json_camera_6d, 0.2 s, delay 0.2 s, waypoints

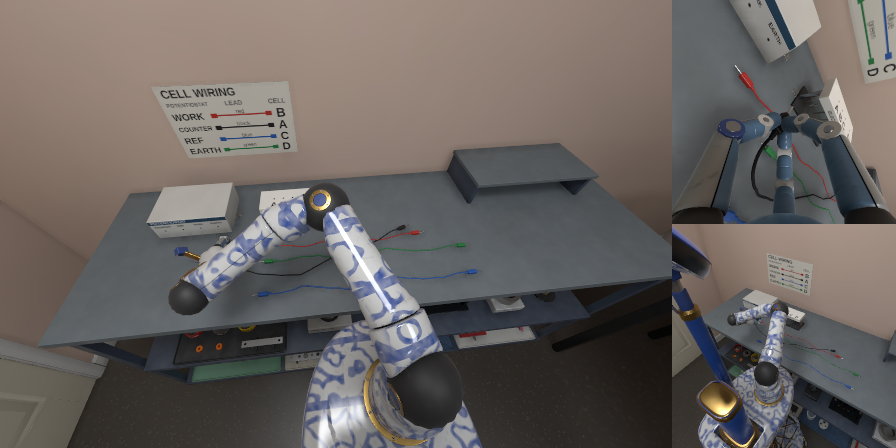R -311 70 738, -7 -30 95, 83 -54 -11, 5, tips 0 -12 146, 4 3 143, -12 8 146. Base. Camera 727, 0 -64 -77
{"arm": {"position": [-0.311, 0.070, 0.738], "rotation": [-0.548, -0.786, -0.286, 0.833, -0.543, -0.106], "gripper": 0.005, "thumb": [0.000, -0.012, 0.146], "index": [0.004, 0.003, 0.143], "middle": [-0.012, 0.008, 0.146]}, "base": [0.000, 0.000, 0.000]}

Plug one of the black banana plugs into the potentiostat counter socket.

{"arm": {"position": [-0.311, 0.071, 0.739], "rotation": [-0.548, -0.787, -0.284, 0.833, -0.546, -0.096], "gripper": 0.000, "thumb": [-0.001, 0.000, 0.140], "index": [0.003, 0.004, 0.143], "middle": [-0.001, -0.007, 0.137]}, "base": [-0.019, 0.056, 0.000]}
